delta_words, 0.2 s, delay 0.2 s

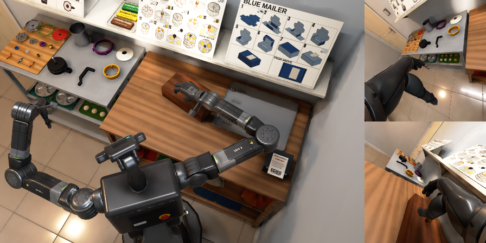R -42 1272 871, -33 88 34, -65 -48 59, 41, tips 15 18 124, 24 75 125, 7 74 125, -10 40 66, -21 39 60. L -635 1143 687, 0 100 0, 28 -1 -96, 96, tips 15 12 123, 21 -106 124, 4 -106 125, -13 -107 122, -28 -104 102. Base. Camera 1471, -2 87 49, 100 3 0

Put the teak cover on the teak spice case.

R left 4 up 1 near 10 tipaway 0 open 1t500500500i500500500m500500500r500500499l500500500 L away 1 B500500500
